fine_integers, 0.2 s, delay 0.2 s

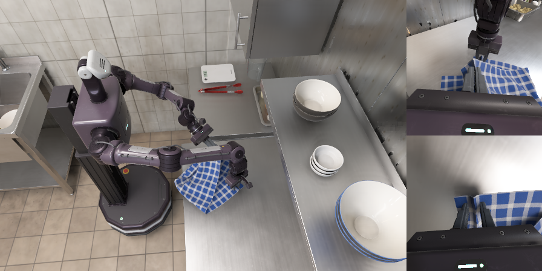R 656 -295 864, 3 -2 -100, -82 -57 -1, 22. L 563 -155 1004, 62 -62 -48, -71 -71 0, 2. Camera 463 -913 2172, 3 59 -81, 100 -8 -2
65626,-29524,86372,27786,-14452,549,2208,56312,-15454,100441,22239,-9230,13253,212

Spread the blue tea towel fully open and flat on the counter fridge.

65622,-29525,86072,27723,-14413,468,1490,56320,-15477,100440,22247,-9216,13250,0
